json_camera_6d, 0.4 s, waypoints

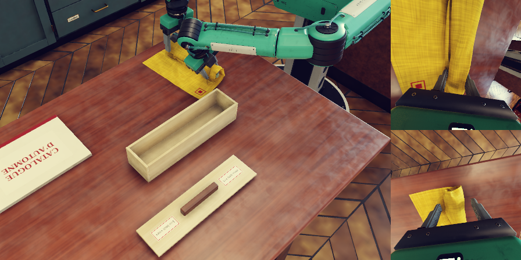R -64 -307 1416, -3 65 76, 73 -51 46, 75. L 50 -200 1346, 30 37 88, 67 -74 9, 40. Camera 922, 1 -65 -76
{"right": {"position": [-0.064, -0.307, 1.416], "rotation": [-0.683, -0.567, 0.461, 0.730, -0.507, 0.458], "gripper": 0.075}, "left": {"position": [0.050, -0.200, 1.346], "rotation": [-0.682, -0.562, 0.468, 0.668, -0.739, 0.086], "gripper": 0.040}}

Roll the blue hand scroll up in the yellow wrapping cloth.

{"right": {"position": [-0.061, -0.308, 1.420], "rotation": [-0.681, -0.564, 0.466, 0.700, -0.316, 0.641], "gripper": 0.075}, "left": {"position": [0.050, -0.200, 1.346], "rotation": [-0.681, -0.563, 0.468, 0.669, -0.738, 0.086], "gripper": 0.036}}
